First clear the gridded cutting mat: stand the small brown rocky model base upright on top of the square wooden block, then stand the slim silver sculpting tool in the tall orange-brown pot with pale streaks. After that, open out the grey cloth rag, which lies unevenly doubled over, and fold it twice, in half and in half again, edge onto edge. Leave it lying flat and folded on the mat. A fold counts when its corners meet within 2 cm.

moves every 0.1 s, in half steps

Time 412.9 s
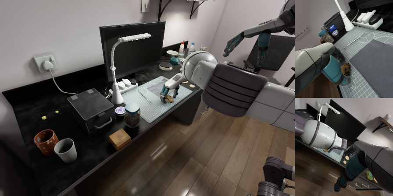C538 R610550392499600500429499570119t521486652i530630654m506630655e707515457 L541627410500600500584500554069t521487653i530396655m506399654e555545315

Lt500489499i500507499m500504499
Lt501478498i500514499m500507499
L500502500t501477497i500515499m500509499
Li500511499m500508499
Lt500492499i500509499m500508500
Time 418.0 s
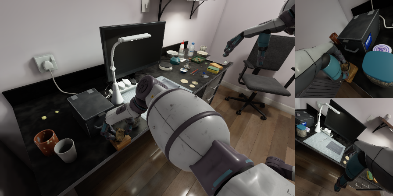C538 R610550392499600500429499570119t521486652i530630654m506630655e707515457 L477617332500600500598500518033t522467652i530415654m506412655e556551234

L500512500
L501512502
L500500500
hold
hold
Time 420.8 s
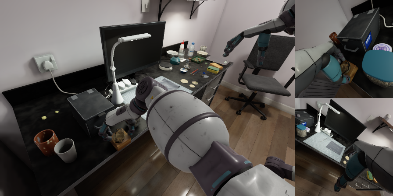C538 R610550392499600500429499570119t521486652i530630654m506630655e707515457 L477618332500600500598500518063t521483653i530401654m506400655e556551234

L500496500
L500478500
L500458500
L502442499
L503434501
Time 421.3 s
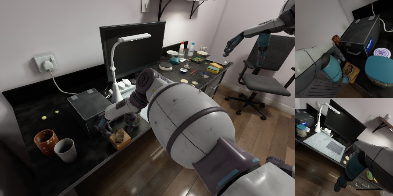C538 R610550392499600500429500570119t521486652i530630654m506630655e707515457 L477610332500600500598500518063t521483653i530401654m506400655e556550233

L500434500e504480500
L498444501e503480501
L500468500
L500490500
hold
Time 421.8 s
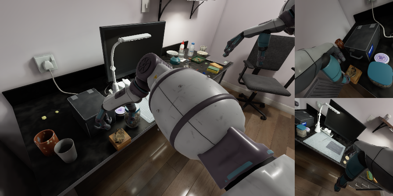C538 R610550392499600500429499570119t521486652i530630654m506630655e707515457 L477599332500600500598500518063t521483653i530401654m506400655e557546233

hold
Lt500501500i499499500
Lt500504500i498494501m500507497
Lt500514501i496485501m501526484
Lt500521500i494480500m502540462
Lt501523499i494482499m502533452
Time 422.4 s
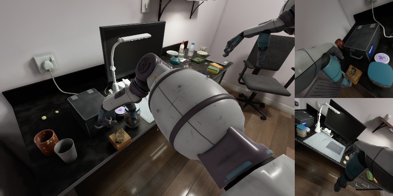C538 R610550392499600500429499570119t521486652i530630654m506630655e707515457 L477599332500600500598500518069t521497654i526386656m506428636e557546234

Lt501517498i496485497m502518463
Lm501506482
Lm500503491
Lm500500493
L501496502t499499501i499502501
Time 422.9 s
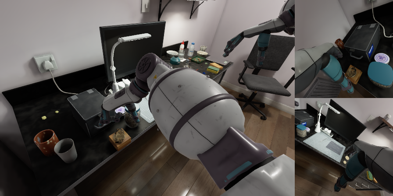C538 R610550392499600500429499570119t521486652i530630654m506630655e707515457 L477599332500600500598500518083t522513652i522374654m508446594e557546234

L507480510500498500500t499495501i499506500
L514462522500496500500t500492501i500509500
L525448541500492500500t500491501i500509500
L539450562500488500500t500491500i500509500e487470550
L548472582500486500500t500490500i500510500e483466569
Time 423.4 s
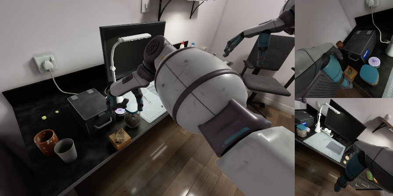C538 R610550392500600500429499570119t521486652i530630654m506630655e707515457 L484589342500600501597500525064t521501653i521388654m508445593e555542240

L552494595500486500500t500489500i500511498e481472583
L554506601499484498500t500489500i500511492e481480590
L552510601499484498500t501491497i502510487e482486600
L548514601498484501500t501490490i503509484e486488601
L545526600498486501500t502490484i503508489e490492603
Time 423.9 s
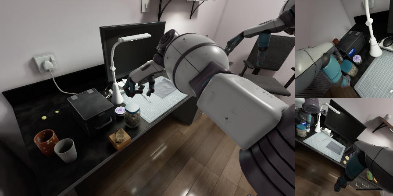C538 R610550392500600500429499570119t521486652i530630654m506630655e706515457 L497591367499600500592500538037t522483647i524407638m508445593e551537263

L538536599500486500500t502491484i502509494e492500604
L528546597499488498500t501492490i501509499e495510605
L520558594500490500500t500492495i501510500e499520604
L514566590500490500500t500491498i500505500e502526602
L511570587500490500500t500492499i500504500e507528598
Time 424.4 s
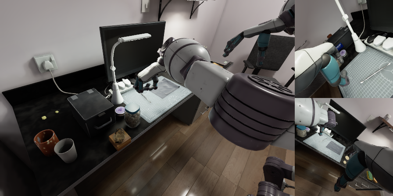C538 R610550392500600500429499570119t521486652i530630654m506630655e707515457 L503605392501600500588500548017t524469633i526419635m508445593e550540291

L507570584501490502500t500494500i500502500e511534596
L507568578501490502500t500502500i500501500e514534590
L505560570503492501500t501501499i501504499m500500499
L504546553503494501500t500501500i500501500m501500500
L500530535501496502500t500496500m501500500
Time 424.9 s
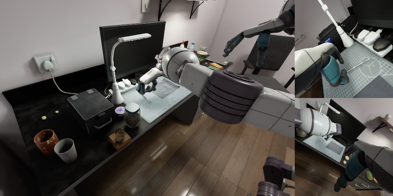C538 R610550392500600500429499570119t521486652i530630654m506630655e706515457 L505620409501600500584499554013t524467633i526422635m508445592e554549313

L500514515t500496500m500500501
L501504506t500499500
Lt500498499i500503499m499500499
L500500500t500499500i500499500m500500499
L499504498t500500501i500501500
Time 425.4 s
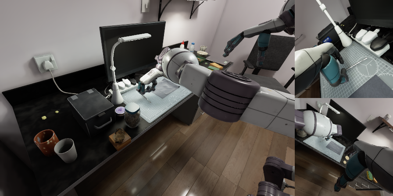C538 R610550392499600500429499570119t521486652i530630654m506630655e707515457 L505621411500600500583500555009t524464633i526423635m508445592e554550316

L499518494t500498500i500502500
L502532490t500499500i500501500m500500501
L502540490t500498500
L501540493i500499500e498516495
L500530496i500499500e499508498
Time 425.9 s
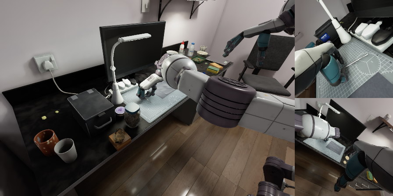C538 R610550392499600500429500570119t521486652i530630654m506630655e707515457 L505630409500600500583500555007t524462633i526423635m509446593e554554315

L502520499t500499500
L500510500
hold
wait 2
Lt500496500i500503501
Lt499495500i500504501
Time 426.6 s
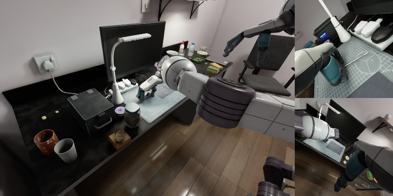C538 R610550392499600500429499570119t521486652i530630654m506630655e707515457 L505632409500600500583500555006t524461633i526423635m509445593e554555315

Lt500496500i501505501
Lt500497500i501505500
Lt500497500i500505500
Lt500497500i500505500
Lt500496500i500505500
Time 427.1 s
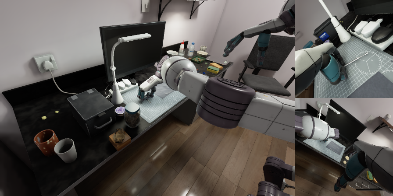C538 R610550392499600500429499570119t521486652i530630654m506630655e707515457 L505632409500600500583500555000t524455633i527430635m509445593e554555315

Lt500496500
Lt500500499i500501499
Lt501498498i501502498m500500497
Li501503498m500501496
Lt500497499
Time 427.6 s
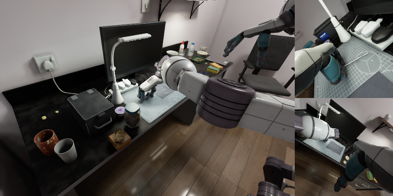C538 R610550392499600500429499570119t521486652i530630654m506630655e707515457 L505632409500600500583500555000t524454633i528432635m509446591e554555315

L500500500t500497499m500500496
L500494500m500500496
L500486500m500500496
L501478502i500504499m500500496
L500476500
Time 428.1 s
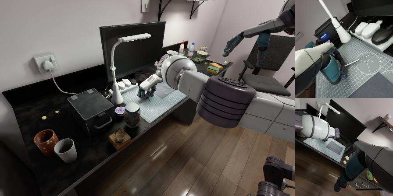C538 R610550392500600500429500570119t521486652i530630654m506630655e707515457 L505630409500600500583500555000t524453633i528432635m509446585e554554314

L500474500m500499497
L500476500
L500482500
L500492500
hold
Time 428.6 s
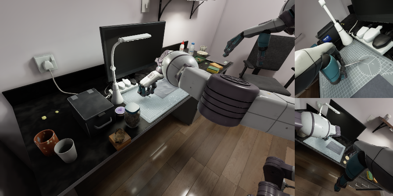C538 R610550392499600500429499570119t521486652i530630654m506630655e707515457 L505624409500600500583500555000t524454633i527433636m509445582e554552314

hold
L500480500
L499456498e501474497
L502430486497504499500e499460483
L507418471495508498500e496454467
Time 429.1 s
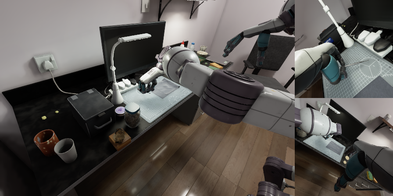C538 R610550392500600500429500570119t521486652i530630654m506630655e706515457 L505619409500600500584500555000t524454633i527433636m509445582e554547312

L506412451491516495500e492452444
L510414439489520494500e492452429
L508414431488522492500e493452426
L505416430488524492500e496458427
L496418427488524492500e499460424
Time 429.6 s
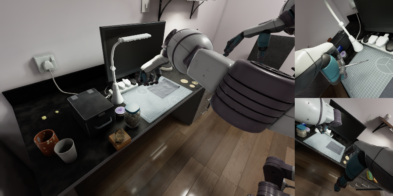C538 R610550392499600500429499570119t521486652i530630654m506630655e707515457 L507594392503599490592501538000t524454633i527433636m509445582e552535295

L488426424486524493500e501464429
L473432426482524495500
L465444428479526496500
L453454431477528497500
L443460431476530500500e505480454
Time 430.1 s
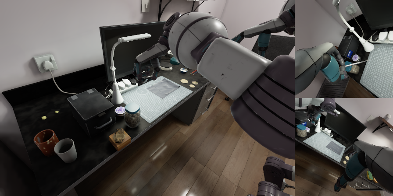C538 R610550392499600500429499570119t521486652i530630654m506630655e707515457 L500577373502596474599502515000t524454633i527433636m509445582e552528279

L436466430476530500500e506482455
L430466428477530502500e504488456
L426470428476530500500e504494456
L424472429476530500500i501504497m500500499e503500459
L422478430478528501500e497522460
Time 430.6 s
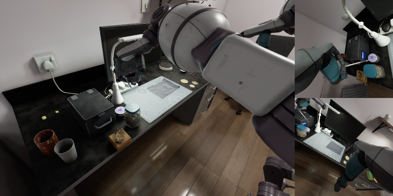C538 R610550392499600500429499570119t521486652i530630654m506630655e707515457 L483569355494589455599502490000t524454633i527433636m509445582e553525268

L419484433478528501500e496530462
L414492436479528503500e494536468
L412500441483528506500
L406508443488526508500
L404512449489524509500
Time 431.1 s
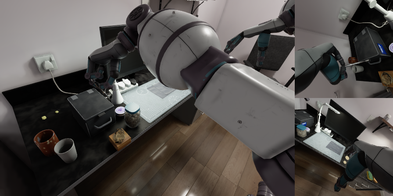C538 R610550392499600500429499570119t521486652i530630654m506630655e707515457 L458566337478579443593500463000t524454633i528433636m509445581e552533260

L403518451491522509500e499518483
L403522456491524509500e498512490
L404524458490524507500
L404522458491524509500
L404522458493524508500
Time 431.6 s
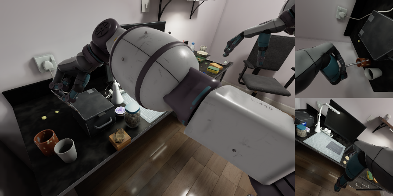C538 R610550392499600500429499570119t521486652i530630654m506630655e707515457 L431571325462572442584500446000t524454633i528433636m509445581e551538259

L403524456493522508500e493520514
L408522461493522508500e494518520
L419520466493520508500e494518525
L437516473494516507500e495516522
L457510482496512506500
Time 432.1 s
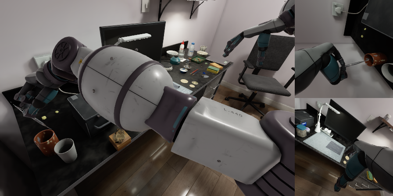C538 R610550392499600500429499570119t521486652i530630654m506630655e707515457 L408576315449566444573499432000t524454633i528433636m509445581e549542266

L479504492
hold
hold
L499500503
hold
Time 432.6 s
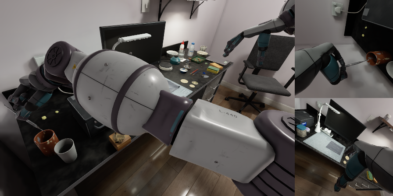C538 R610550392499600500429499570119t521486652i530630654m506630655e707515457 L406576314447564445571500430000t524454633i528433636m509445581e549543267

hold
L493514499
L484532498
L478550499
L481562502
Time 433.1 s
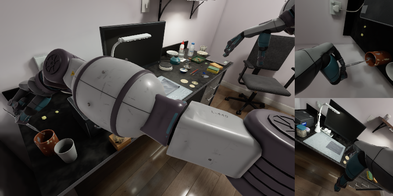C538 R610550392499600500429499570119t521486652i530630654m506630655e707515457 L403582314447565445572500430000t524454633i528433636m509445581e549546271

L494564505
L506564508
L514562511e499514487
L513558509e501514487
L510546508500502500500e500512489
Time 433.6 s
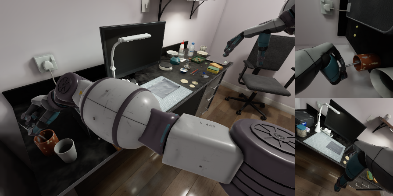C538 R610550392499600500429499570119t521486652i530630654m506630655e707515457 L404599316446564445572500430000t524454633i528433636m509445581e548552270

L505536506
L502522504
L503516501
hold
L500504500
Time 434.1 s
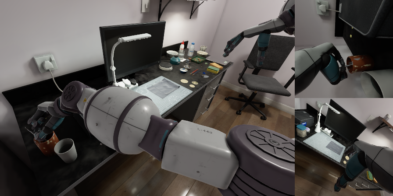C538 R610550392499600500429499570119t521486652i530630654m506630655e707515457 L404605316446564446571500430000t524454633i528433636m509445581e548555269

hold
hold
Lt500498500i500503498
Lt500499500i500501499
Lt500501500i500499500
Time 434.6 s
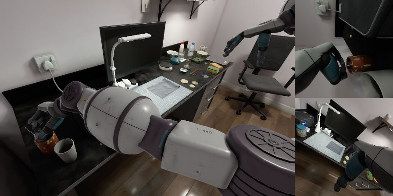C538 R610550392499600500429499570119t521486652i530630654m506630655e707515457 L404605317446564446571500430000t524454634i527433636m509445581e548555269

hold
Lt500502500i500499500
Li500498500
Lt500504500i499494500m500501505
Lt500507500i499491500m500500507
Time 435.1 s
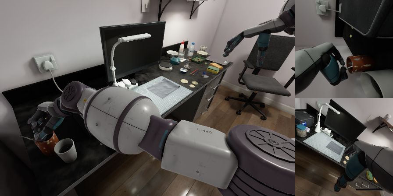C538 R610550392499600500429499570119t521486652i530630654m506630655e707515457 L404605317446564446571500430000t524457634i527428636m509446584e548555269

Lt500510500i499490500m500501509
Lt500511500i499489500m500500507
hold
Lt500503500
Lm500500501
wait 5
L503498501
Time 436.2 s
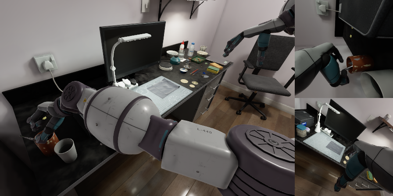C538 R610550392499600500429499570119t521486652i530630654m506630655e707515457 L404605317446564446571500430017t524468633i526415636m509446592e548555269

L509486509
L516472517
L524460524
L529454526
L537446529
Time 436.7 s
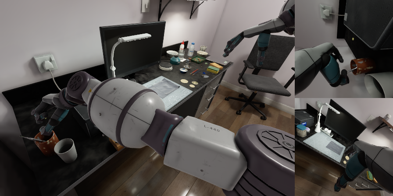C538 R610550392499600500429500570119t521486652i530630654m506630655e707515457 L409597321446564446571500429017t524468633i526415636m509446593e548551266

L546436530
L560430530e509464465
L571430527501496497500e511462462
L577444525506486495500e509466476
L580462521513474490500
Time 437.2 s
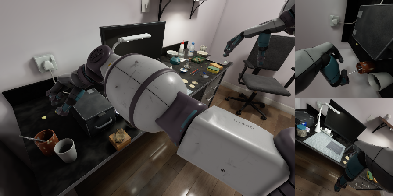C538 R610550392500600500429500570119t521486652i530630654m506630655e707515457 L426581328448566445573501432017t524468633i526415636m509446593e550543258

L583472524517468488500
L589480523518466485500
L589480521516468486500e503480503
L583482518515470489500e503478503
L564486515511476491500
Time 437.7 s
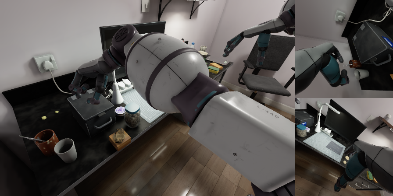C538 R610550392500600500429500570119t521486652i530630654m506630655e706515457 L449575333470578445589502454017t524468633i526415636m509446593e552538256

L543490512507482492500
L522496505504490494500
hold
hold
hold
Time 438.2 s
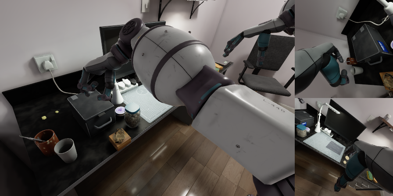C538 R610550392499600500429499570119t521486652i530630654m506630655e706515457 L455574334477581446592500461017t524468633i526415636m509446593e552537257

Lt500501501i499498502m500500501
Lt501507510i499489512m499498514
Lt501520519i500473519m498486539
Lt501533518i503465515m497452556
Lt498535508i505471505m498429544
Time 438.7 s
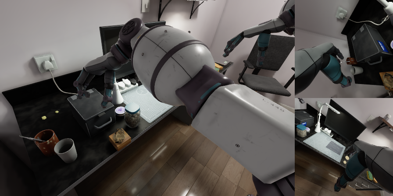C538 R610550392499600500429499570119t521486652i530630654m506630655e706515457 L455574334477581446592500461077t525496654i526380656m506417646e552537257

Lt497523500i505487499m499440520
Lt497511497i503494498m500473501
Lt498505499m500490499
Li500494498
hold
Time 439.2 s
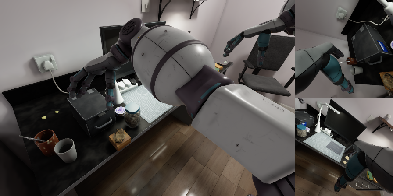C538 R610550392499600500429499570119t521486652i530630654m506630655e706515457 L455574335477581446592500461119t521513652i530375655m505370654e552537257

hold
hold
hold
L514502511504494500500t500492502i501500500m500502500
L529504526508488499500t500489502i500503500m500505500
L548506542514482498500t500487501i500506500m500508500
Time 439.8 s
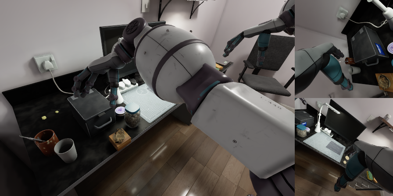C538 R610550392499600500429499570119t521486652i530630654m506630655e707515457 L459575338481583448594501466109t521505653i530379656m505373654e551537258

L561508552518476496500t500488500i500507499m500510500e497496523
L569512556521472497500t500490500m500511500e497492528
L575512560521470497500t500490500i500505499m500511500
L576514562523470496500t500490500i500507500m500511500
L573514566522470495500t500489500i500510500m500511500
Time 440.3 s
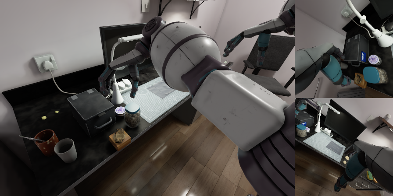C538 R610550392500600500429500570119t521486652i530630654m506630655e706515457 L479578354494593463600503492078t521488653i530389655m506391654e551537264

L570516567522470495500t500490500i500511500m500511500e496500544
R503500501 L569518570521470497500t500491500i500511500m500510500e496500546
R513500509 L566520573519470498500t500492500i500510500m500510500e496506550
R526498519 L563526577517472499500t500492500i500510500m500511500e497508556
R536498526 L559528581516474502500t500492500i500511500m500511500e498508564
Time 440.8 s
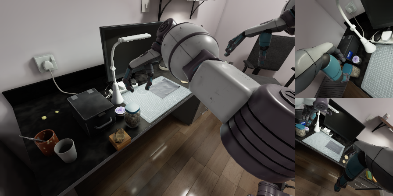C538 R614549394499600500429499570119t521486652i530630654m506630655e710516458 L497584373503598480598501519047t521475653i530406655m506408655e550538276

R542500529 L557532582515474504500t500491500i500511500m500511500e499512566
R542498529 L552534586513476505500t500491500i500511500m500511500e502516572
R540496530 L548536586512476503500t500497500i500506500m500505500e504516577
R541496528 L548538586512476503500t500496500i500505500m500504500e507518583
R542500529 L548540586513476505500t500499499i500502499e511508578
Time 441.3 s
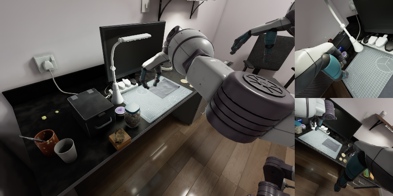C538 R625549402499600500429499570119t521486652i530630654m506630655e723519463 L510594396502600493591501540026t521466654i530419655m506420655e550542295

R542498529 L546540587513476505500t501494499i500504499m500503499e517496580
R542498529 L543538586513476505500t500498500i500501500m500501500e519502586
R541498528 L541542587508478503500t500498500i500502500m500501500e526504596
R539498528 L539546590503482501500t500501500i500499500m500499500e535500601
R540498530 L537546591500484500500t500501500m500499500e540510607
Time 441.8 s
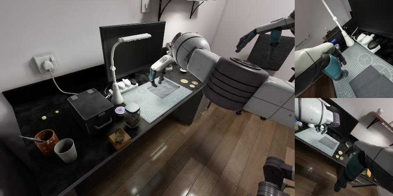C538 R635548409499600500429499570119t521486652i530630654m506630655e737522465 L521605419500600500582500558022t522463653i530421654m506421654e557542319

R542498529 L536546589500484500500e543524606
R536498526 L533544582501484502500e545530600
R529498520 L528538573501486502500
R516500510 L523530556501488502500
L515522537501492502500
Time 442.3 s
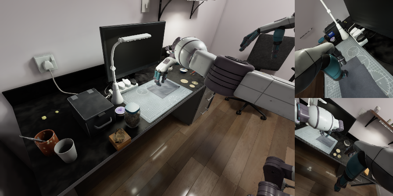C538 R643548414499600500429499570119t521486652i530630654m506630655e748525466 L528614438500600500573500568023t522463653i530420654m506420654e568550344

L506512519
hold
hold
R500498500
hold
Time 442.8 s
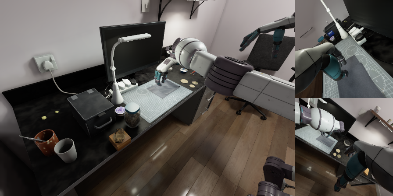C538 R643548414499600500429499570119t521486652i530630654m506630655e748525466 L529615440500600500573500568023t522463653i530420654m506420654e570551347

R500500500 L500500500
L500508500
L499524498
L498538495
L498544495499500498500
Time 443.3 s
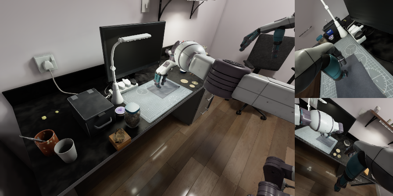C538 R643548414499600500429499570119t521486652i530630654m506630655e748525466 L528621439500600500573500568023t522463653i530420654m506420654e570554346

L498540496e500514500
L502528499
L502514499
hold
hold
hold
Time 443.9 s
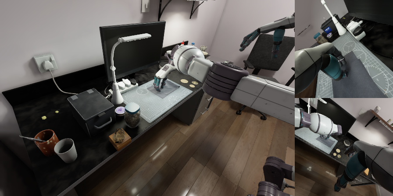C538 R643548414499600500429499570119t521486652i530630654m506630655e748525466 L529626439501600500573500568023t522464653i530420654m506420654e570556346

hold
L500502500
L500506500
L500510500
L500500500
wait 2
